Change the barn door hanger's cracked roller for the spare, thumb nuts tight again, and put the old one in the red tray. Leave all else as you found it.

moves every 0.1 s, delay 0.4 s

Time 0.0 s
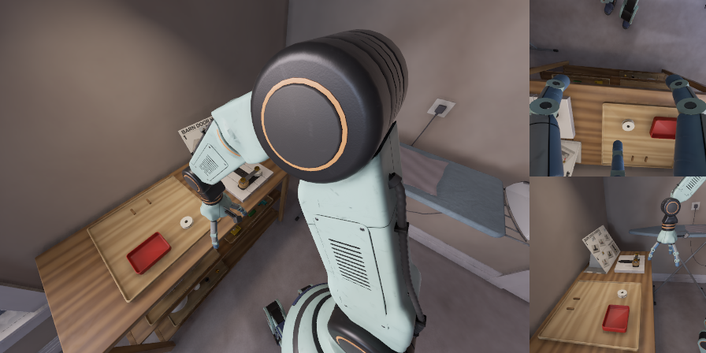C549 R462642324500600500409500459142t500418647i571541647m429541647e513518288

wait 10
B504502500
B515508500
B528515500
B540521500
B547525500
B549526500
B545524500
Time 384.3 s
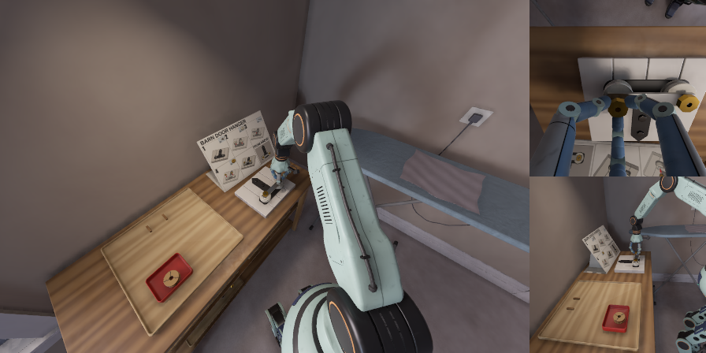C549 R522675398500600500406500466024t500480646i517510647m483510646e533556333

hold
R500501500
R500501500
R500502500
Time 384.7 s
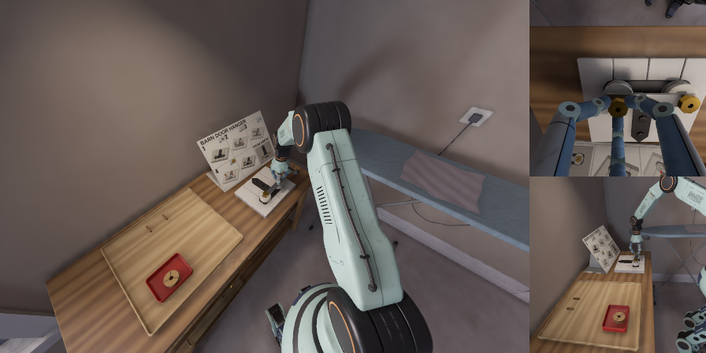C549 R522676398500600501406500466024t500480646i517510647m483510646e533556333

hold
R500501500
R500501500
hold
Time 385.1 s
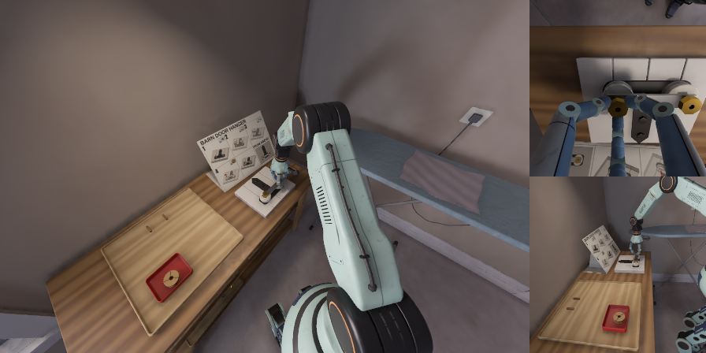C549 R522677398500600501406500466024t500480646i517510647m483510646e533556333

R500502500
hold
R500500500t501509496i486490492
Rt501510496i485490492m512495494
Rt501510496
Rt501510496
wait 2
R500500500500501500500
R500500500500509500500
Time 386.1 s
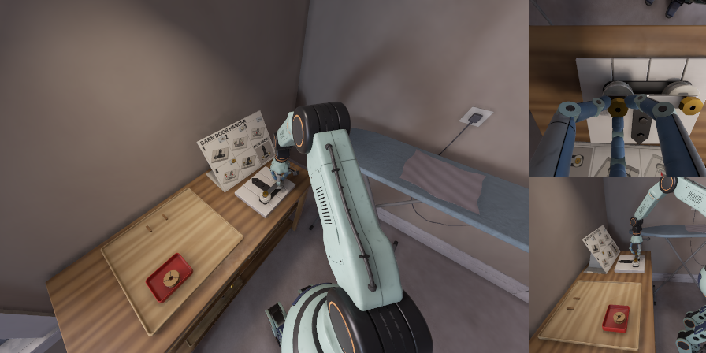C549 R522677397500600501406500466024t500480646i517510646m483510646e533557333

R500501500500519500500
R500501500500528500500
R500501500500533500500
R500501500499539500500t501511495m512494494
R500501500499544501500t501511495i483490491m513493494
R500501500500546500500t501513495i482489490m514492493
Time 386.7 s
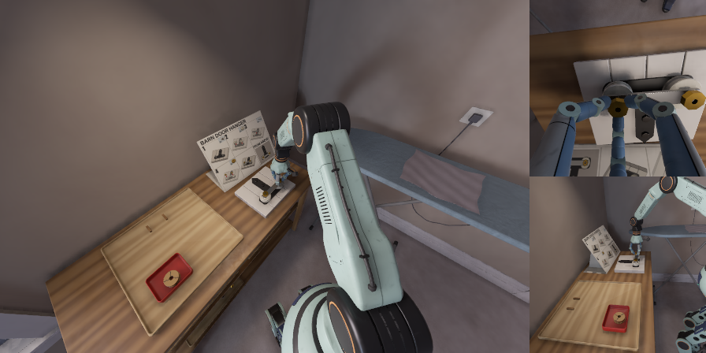C549 R522677398500600501402500480024t500480646i517509646m483510646e533557333

R500501500500547500500t501513495
R499501500500547500500t501513495i482490491
R500501500500547500500t501513494
R500501500500546500500
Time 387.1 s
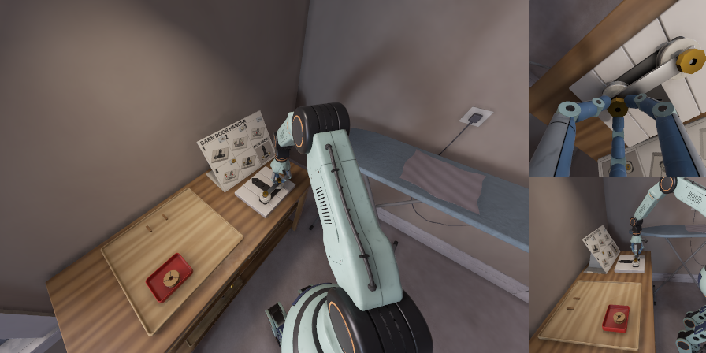C549 R522677398500600500407500536023t500480646i517509646m484510646e533557333

R499501500500546500500
R499500501500547500500
R499501501500547500500
R500501501500546500500
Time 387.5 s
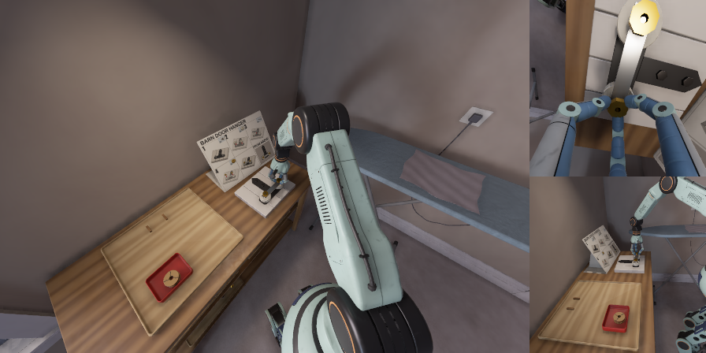C549 R522677398500600500452500588023t500480647i517509647m484510646e533557333

R500501501500547500500
R500501501500546500500
R500500501501546500500
R500501501501547500500
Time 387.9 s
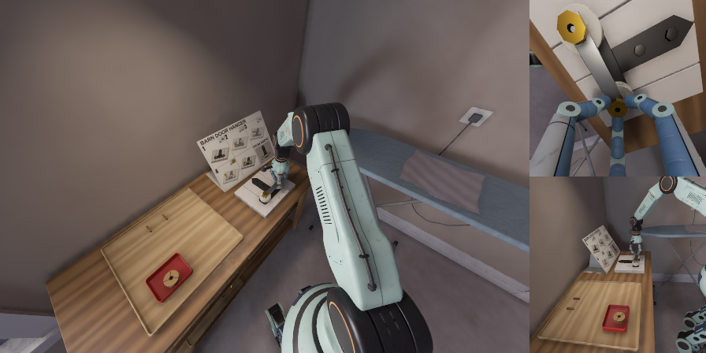C549 R522677397500600500519500598023t500480646i517509646m483510646e533557333

R499501501500547500500
R500500501500546500500
R500501501500546500500
R500501501500547500500
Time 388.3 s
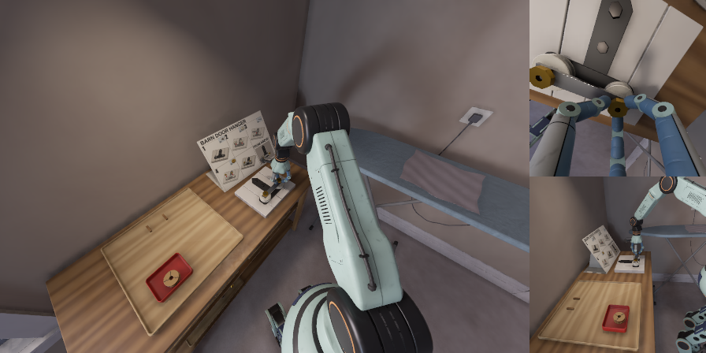C549 R522677397500600500578500563023t500480646i517509647m483510646e533557333

R500501501500547500500
R500501501500547500500
R500500501500545500500
R500501501500537500500
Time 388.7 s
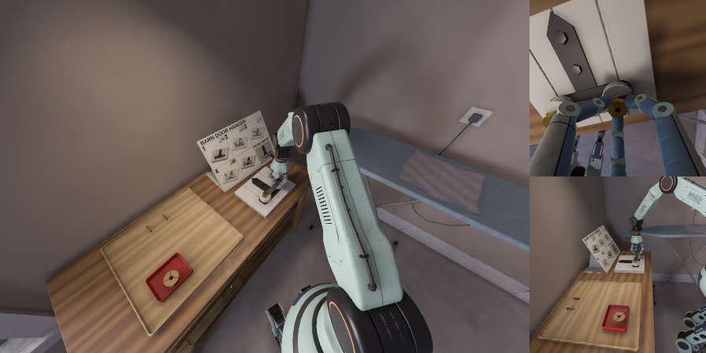C549 R522677397500600500600500507023t500480646i517509647m483510646e533557333

R500501501500527500500
R500501501500514500500
hold
hold
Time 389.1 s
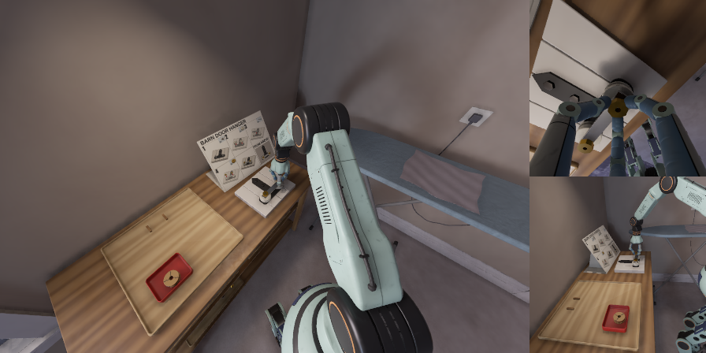C549 R521677397500600500576500435023t500481646i517510647m483510646e533557333

R500500500500500500500
hold
hold
hold
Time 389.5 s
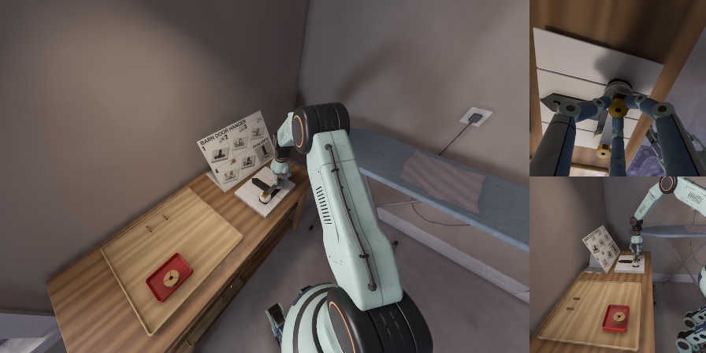C549 R521677398500600500557500418023t500481646i517510647m483510646e533557333

Rt501510496i485491492m512494494
Rt500504498i493496497m505497498
Rt500499500i501500500m499500500
Rt500497500i502501500m498501500
Rt500496500i504502500m496502500
Rt500493500i507504500m494504500
Rm494503500
Ri504502500m497502500
hold
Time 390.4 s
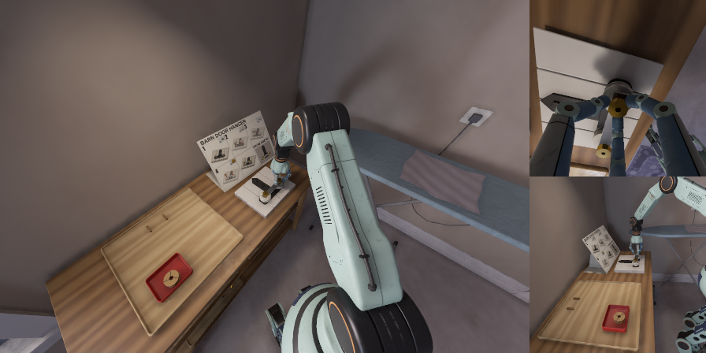C549 R521677397500600500557500418028t500478646i519511647m481511646e533557333

hold
R500500500500491500500
R500500500500481500500
R500500500500471500500i499500499
R501500500500462500500
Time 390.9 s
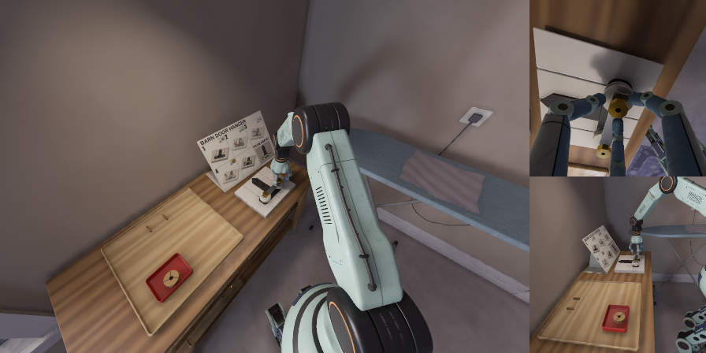C549 R521677397500600500557500418041t500472647i525514647m476514646e533557333

R501500500500453500500
R500500500500447500500
R500500500500445500500
R500500500500444500500
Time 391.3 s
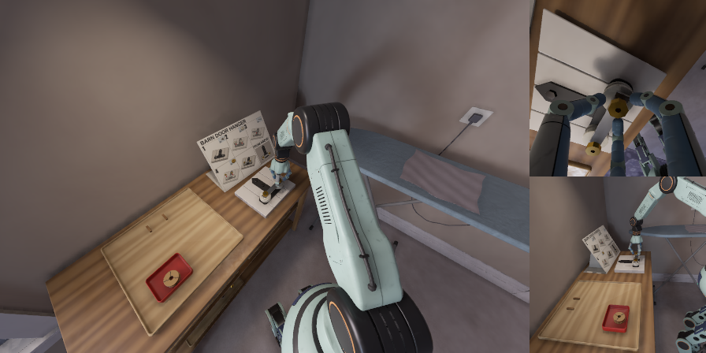C549 R521677397500600500576500435040t500472647i525514647m476514646e533557333

R500500500500445500500
R500500500500444500500
R500500500500444500500
R500500500500444500500
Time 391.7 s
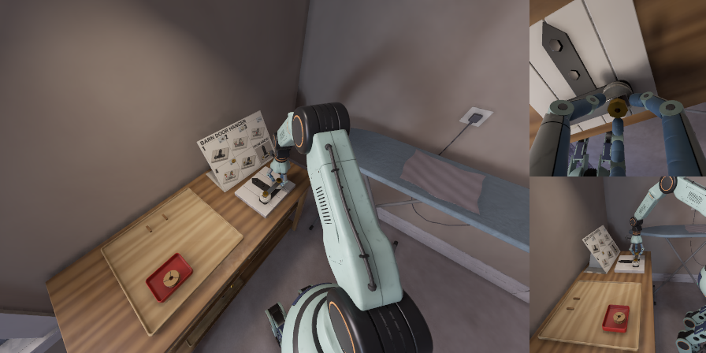C549 R522677397500600500600500506040t500472647i524514646m476514646e533557333

R500500500500444500500
R500500501500444500500
R500500501500444500500
R500500500500444500500
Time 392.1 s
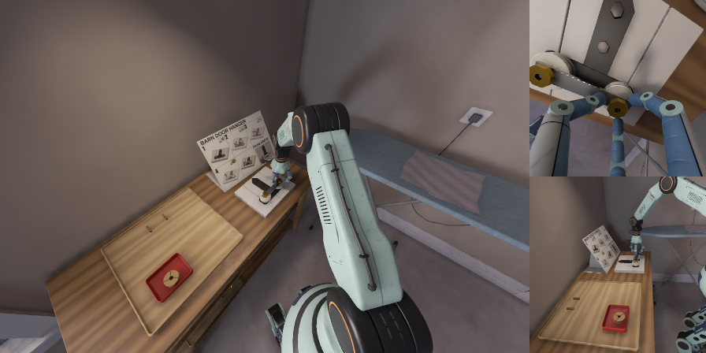C549 R522677397500600500563500578040t500472647i524514646m476514646e533557333

R500500500500445500500
R500500500500444500500
R500500500500444500500
R500500500500444500500
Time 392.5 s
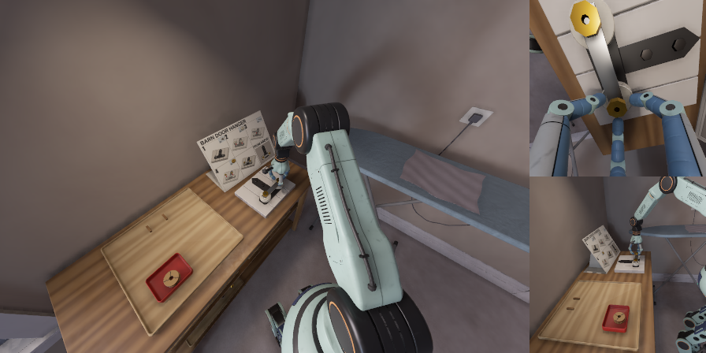C549 R522677398500600500484500599040t500472647i524514646m476514646e533557333

R500500500500445500500
R500500499500445500500
R500500499500444500500
R500500500500444500500
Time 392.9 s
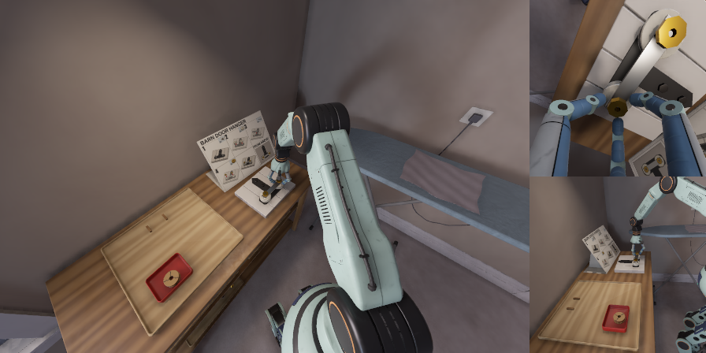C549 R522677398500600500416500554040t500472647i524514646m476514646e533557333

R500500500501444500500
R500501500501446500500
R500500500500452500500
R500500500500460500500
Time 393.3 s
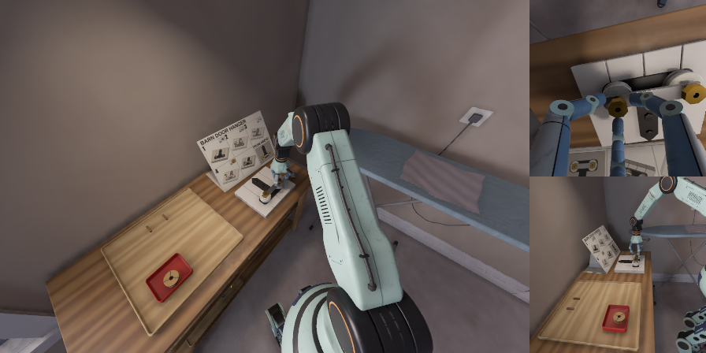C549 R522677397500600500403500474040t500472647i524514646m476514646e533557333

R500500500500469500500
R500500500500478500500
R500500500500489500500
hold
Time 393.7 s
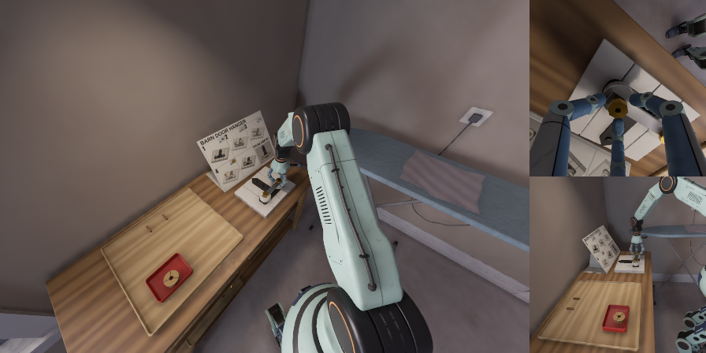C549 R522677398499600500450500413040t500472647i524514646m476514646e533557333

hold
Rt500505500i497498500m503498500
hold
Rt500505500m503498500
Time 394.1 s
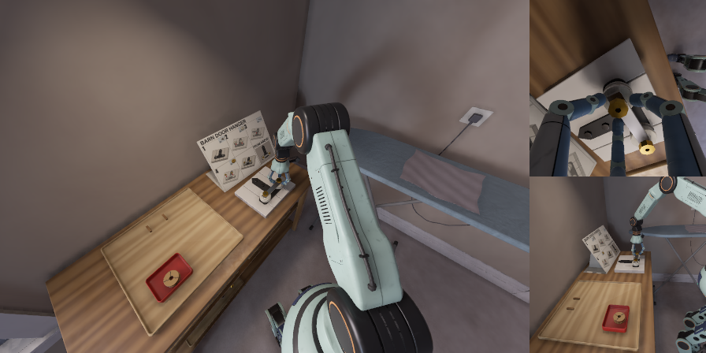C549 R522677398499600500482500402040t500472647i524514646m476514646e533557333

Rt500505500i497498500m504498500
Rt500505500i497498500m503498500
Rt500505500m504498500
Rt500499500i497498501m504498501
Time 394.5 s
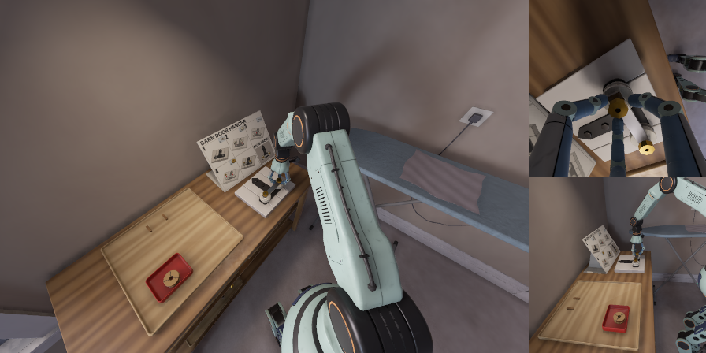C549 R522677397499600500482500402034t500476647i522513646m478513646e533557333

Ri497498500m499500500
Rt500504499i498499500m502498499
Rt500510497i492496496m509495496
Rt500512496i489494494m513493494
hold
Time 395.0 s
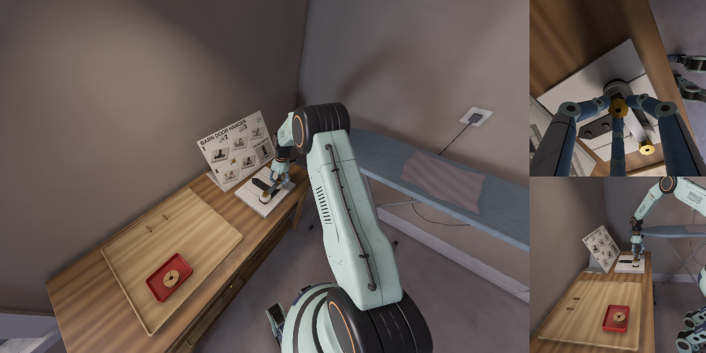C549 R522677398499600500482500402027t500479647i519511647m482511647e533557333

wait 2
R500500500500508500500
R500500500500518500500
R500500500500529500500
R500500499500539500500
R500500499500547500500
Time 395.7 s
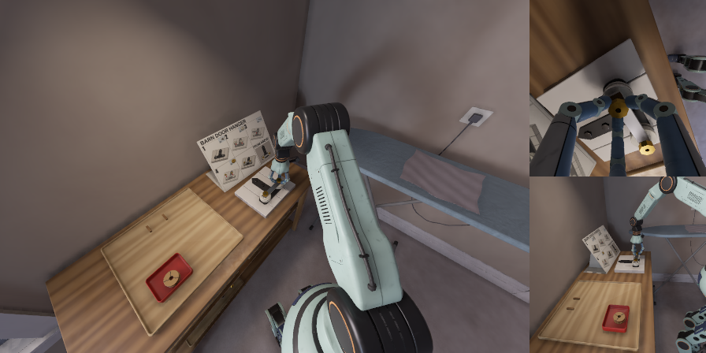C549 R522677398499600500481500402024t500481647i517510646m483510646e533557333

R499500500500553500500t500511495i487494494m512493494
R499500500499555500500t500513494i486493493m514493493
R499500500499556500500t500514494i484492492m515492492
R499500500500557500500t500514493
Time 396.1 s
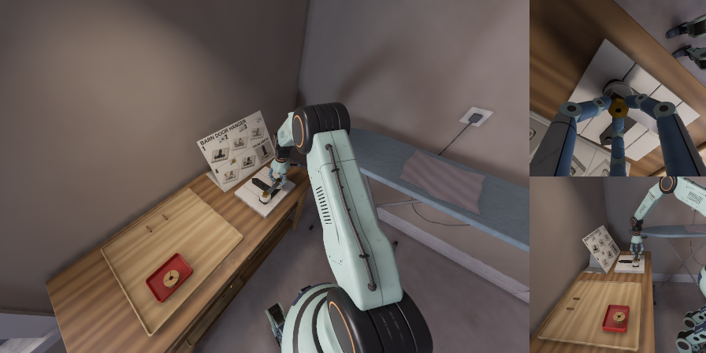C549 R522677398500600500437500422024t500481647i518510646m483510646e533557333

R499500500500556500500
R499500500500556500500
R499500500500556500500
R499500500500556500500
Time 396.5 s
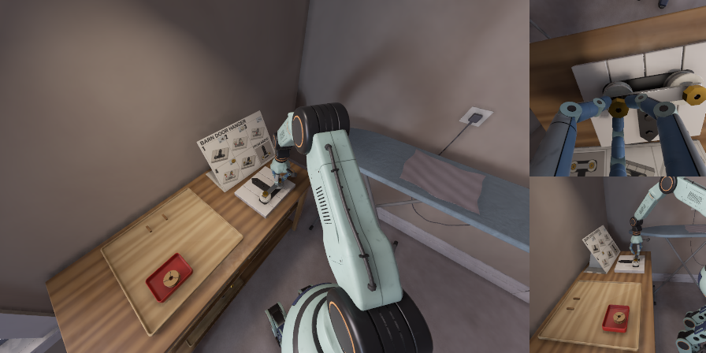C549 R522677398500600500401500483023t500481647i518510646m483510646e533557333

R499500501500556501500
R499500501500557501500
R499499501500556500500
R499499501500556500500
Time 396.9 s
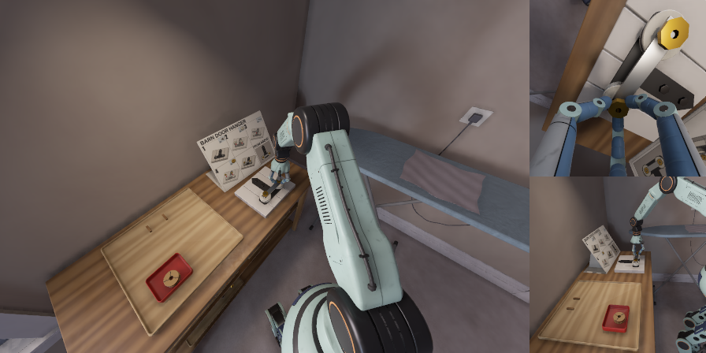C549 R522677397500600500428500570023t500481646i518510646m483510646e533557333

R499500501500556500500
R499500502500557500500
R499499502500556500500
R500499502501556500500
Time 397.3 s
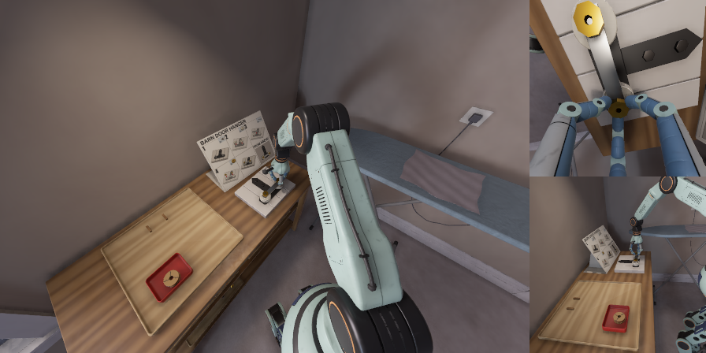C549 R522677397500600499503501600023t500481646i518510646m483510646e533557333

R500500502501557500500
R500500502500556500500
R501500502500556500500
R501500501500556500500
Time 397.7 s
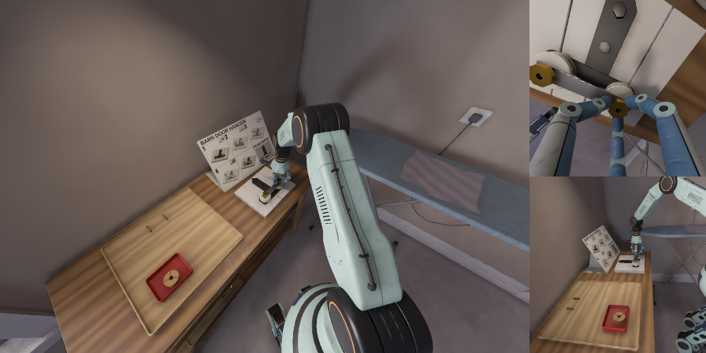C549 R521678397500600499577501564023t500481646i517510646m483510646e533557334

R501500501500555500500i485492492m516493492
R501500501500549500500
R501500501500540500500
R501500501500530500500
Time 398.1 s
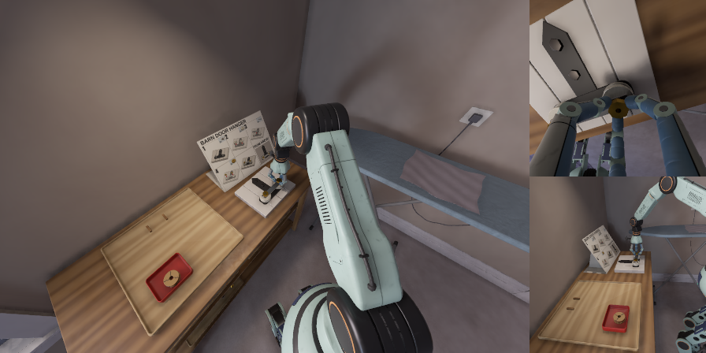C549 R521678397500600500599500486023t500481646i517510646m483510646e533557334

R501500500500521500500
R501500500500511500500
hold
hold
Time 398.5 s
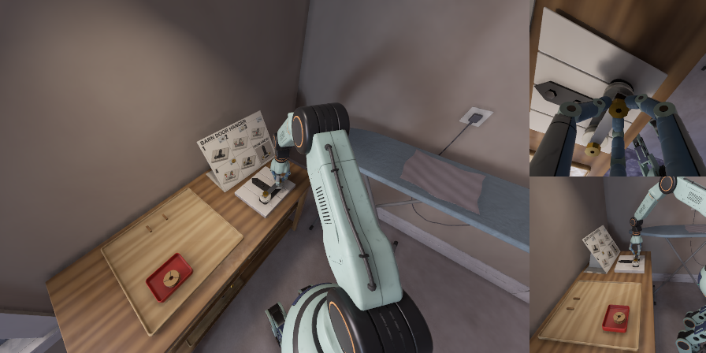C549 R521678398499600500568500427023t500482646i517510646m483510646e533557334

R501500500500500500500t500510495i488494494m512495494
Rt500504498i496498498m504498498
Rt500499500i501500500m499500500
Rt500497500i503502500m497501500
Rt500495500i504502500m496502500
Rt500492500i507504500m494504500
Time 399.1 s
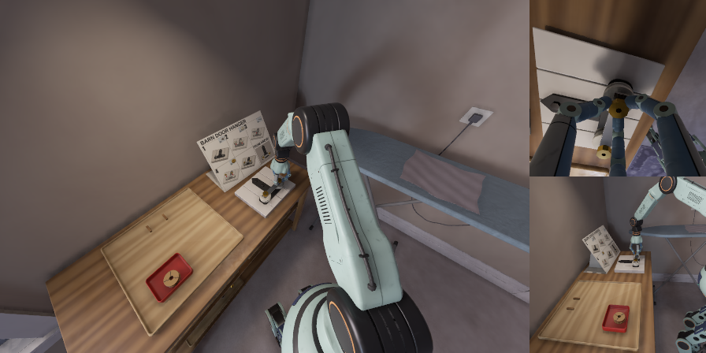C549 R521678398499600500557500418023t500482646i518510646m483511646e533557333

Ri504503500m495503500
Rt500496500
Rm499500500
hold
hold
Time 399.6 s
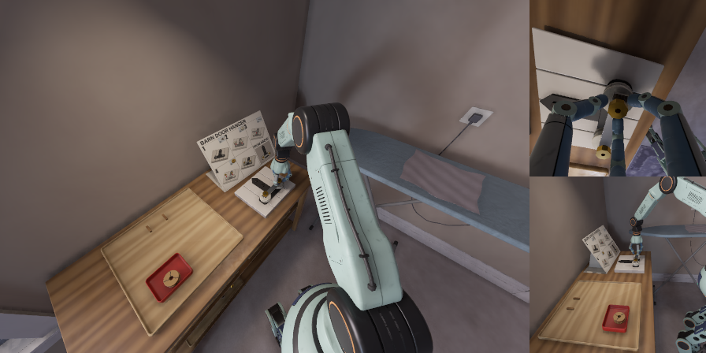C549 R522678398499600500557500418037t500474647i523513646m478513646e533557333

R500499500500491500500
R500499500500481500500
R499500500500471500500
R499500500500462500500
R500500500500453500500
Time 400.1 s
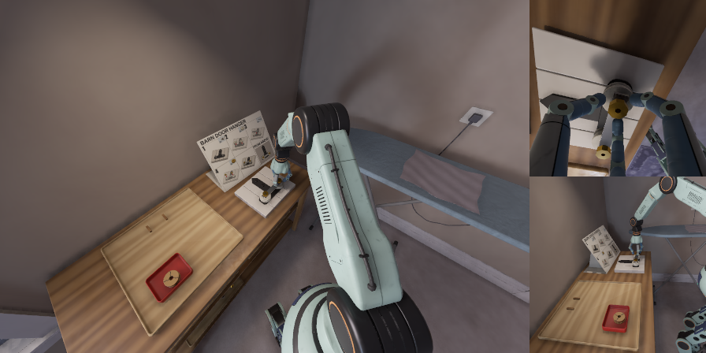C549 R521678398499600500558500419040t500472646i524514646m476514646e533557333

R501500500501447500500
R501500500501445500500
R500500500500444500500
R500500500500444500500
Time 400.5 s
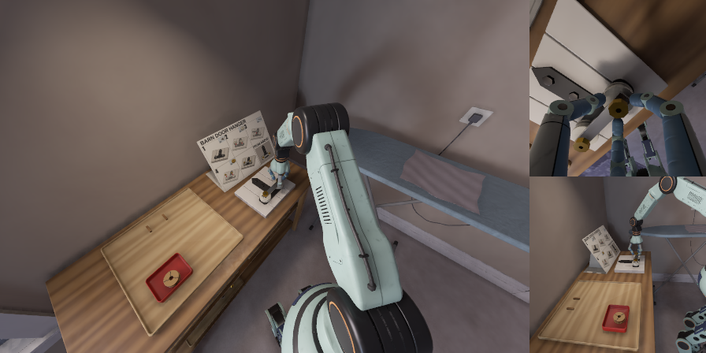C549 R521677398499600500590500456040t500472646i524514646m476514646e533557333

R500500500500444500500
R500500500500444500500
R500500500500445500500
R500500500500444500500
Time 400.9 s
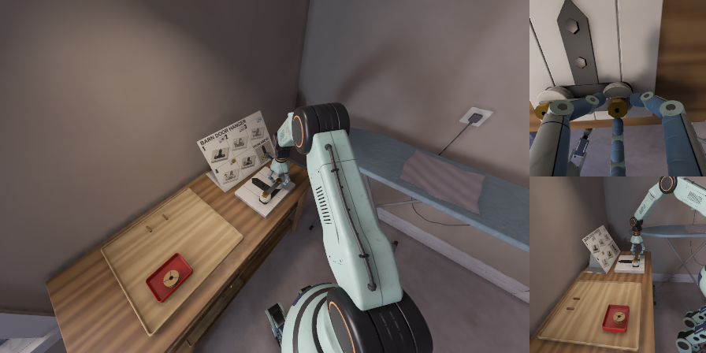C549 R521677398500600500593500536040t500472646i524514646m476514646e533557333

R500500500500444500500
R500500500500444500500
R500500500500444500500
R500500501500444500500
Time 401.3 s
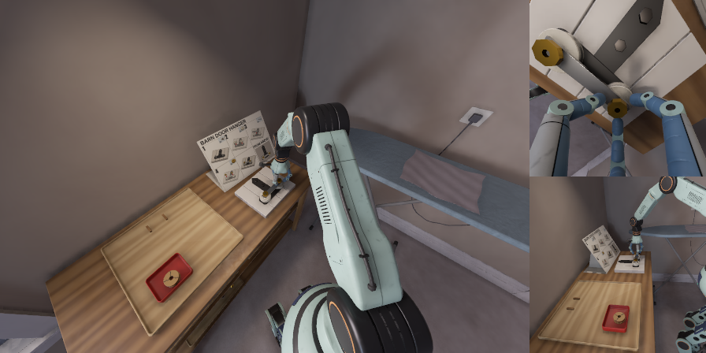C549 R522677397500600500536500593040t500472646i524514646m476514646e533557333

R500500501500444500500
R500500500500444500500
R500500499500444500500
R500500500501444500500
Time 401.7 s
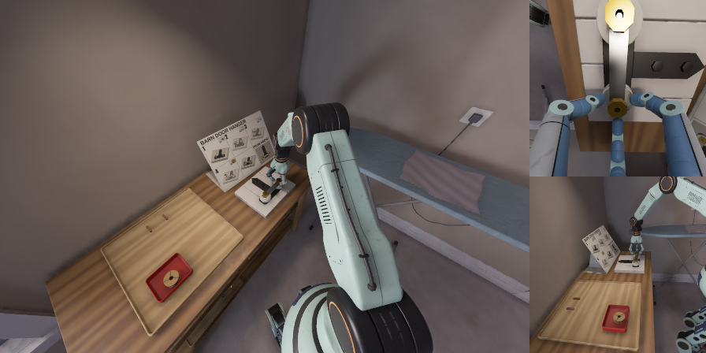C549 R522677398500600500454500589040t500472646i524514646m476514646e533557333

R500500500501444500500
R500500500500444500500
R499500500500445500500
R499500500500444500500
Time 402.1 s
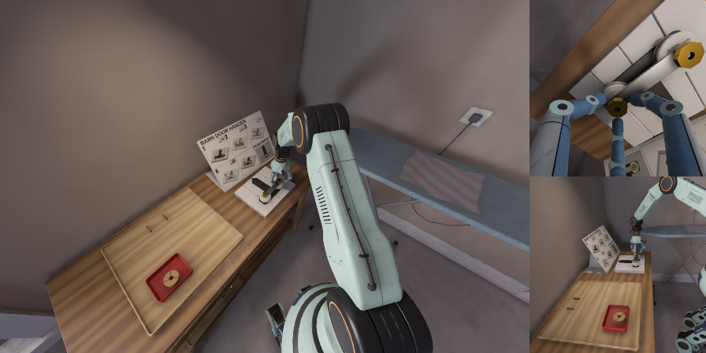C549 R522677398500600500403500526040t500472646i524514646m476514646e533557333

R500500499500445500500
R500500500500452500500
R500500500501460500500
R500500500501470500500
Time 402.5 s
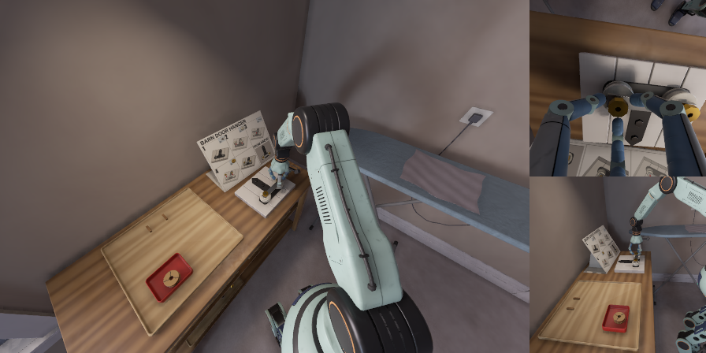C549 R521677398499600500416500445040t500472646i524514646m476514646e533557333

R501500500500479500500
R500500500500488500500
R500500500
hold
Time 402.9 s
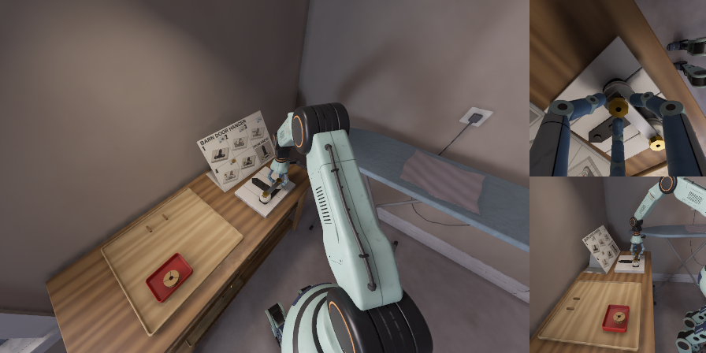C549 R521677398499600500468500405040t500472646i524514646m476514646e533557333

hold
Rt500505500i497498500m504498500
hold
Rt500505500
Rt500505500i497498500m504498500
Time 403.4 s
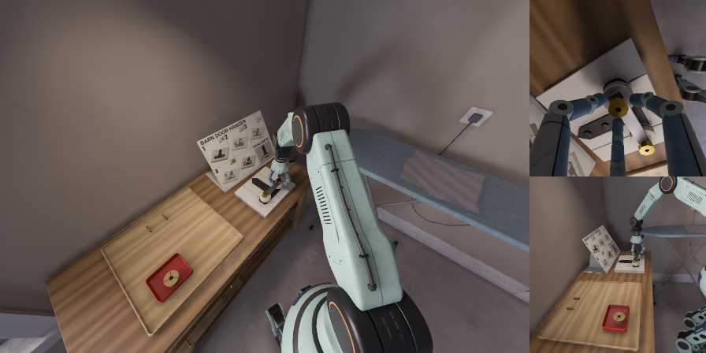C549 R521677398499600500483500401040t500472646i524514646m476514646e533557333

Rt500505500i497498500m504498500
Rt500505500i497498500m504498500
Rt500499500i497498500m504498500
Rt500501500i501500500m500499500
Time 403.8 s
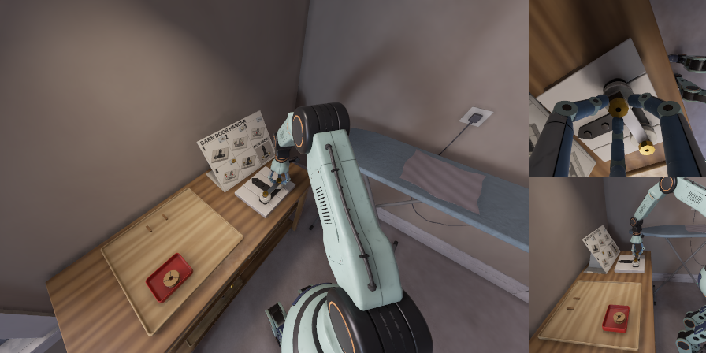C549 R521677398499600500483500402032t500477646i521513646m479512646e533557333

Rt500506497i494496497m506496497
Rt500512495i489493494m512493494
Rt500515493i484491492m516491491
hold
Rt500513494
Rt500509497i490494496m510495496
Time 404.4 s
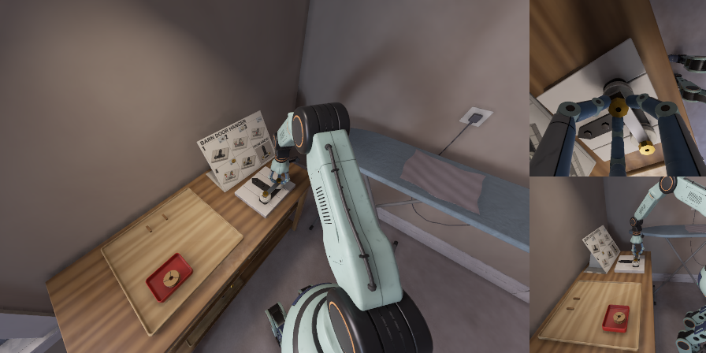C549 R521677398499600500483500402025t500480647i519511646m483510646e533557333

hold
Rm510495495
Rt500509496
R500500500500505500500
R500500500500513500500
R500500500500524500500
R500500499500534500500
R500500499499543500500
R500500499499550500500i488494495m510494495
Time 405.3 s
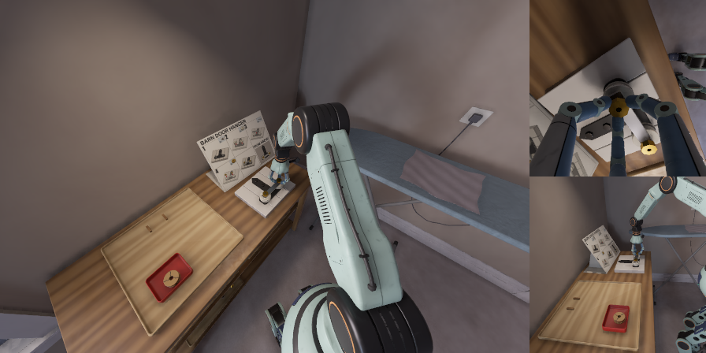C549 R521677398499600500477500403024t500481647i518510646m484510646e533557333

R500500500500554500500t500511495i487494494m512493494
R500500499500556500500t500513494i485493493m513492493
R500500499500557500500i485492492m514492492
R499500500500556500500
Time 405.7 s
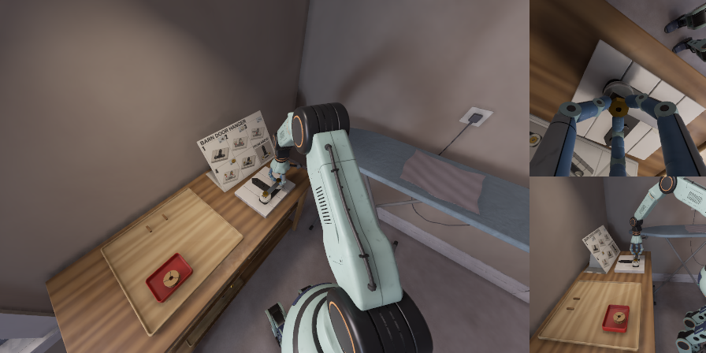C549 R521677398500600500430500429024t500481647i519510646m484510646e533557333

R499500500500556500500
R499500500500556501500
R499500500500556501500
R498500500500556500500
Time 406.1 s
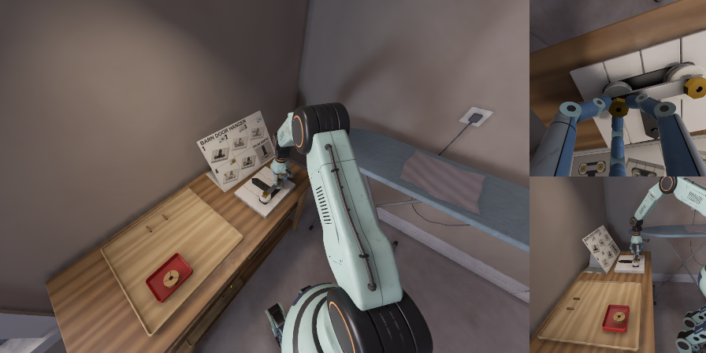C549 R522678398500600500400500504023t500481646i518510646m484509646e533557333

R498500501500556500500
R498500501500556501500
R499500501500556501500
R499500501500556500500
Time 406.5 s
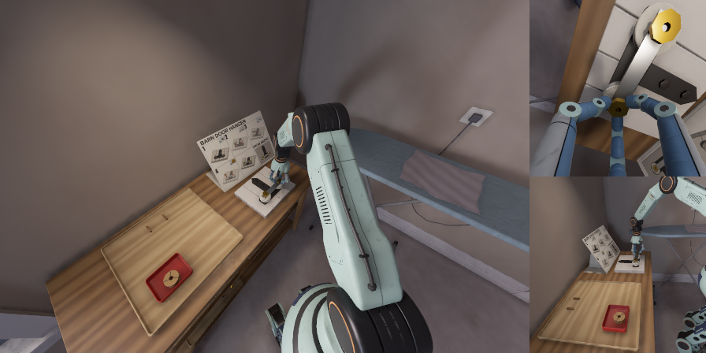C549 R522678397500600500436500577023t500481646i518510646m484509646e533557333

R499500501500556500500
R499500502500557500500
R499500502500556500500
R499500502501556500500
